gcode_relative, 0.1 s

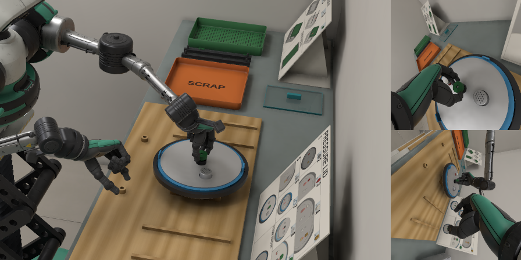R 460 -300 217, 63 -13 -76, 20 98 1, 24, tips 15 20 124, 15 74 126, 6 43 74, -10 40 66, -21 40 59. L 604 3 116, -1 1 -100, -33 -94 0, 27, tips 15 -27 125, 24 -70 125, 6 -68 126, -10 -40 66, -21 -39 60. Base. Camera 781 -1453 1149, -11 83 -55, 98 17 6

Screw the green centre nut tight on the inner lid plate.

T1 G91 G1 X0.0 Y0.0 Z0.0 A0.0 B0.0 C0.0 S24.2
T2 G91 G1 X0.1 Y0.1 Z-0.6 A0.0 B-0.1 C-8.6 S11.7
T2 M100 (index) 0.1 4.2 0.1
T2 M100 (middle) -0.8 3.6 -0.7
T2 M100 (little) -0.4 0.0 -1.0
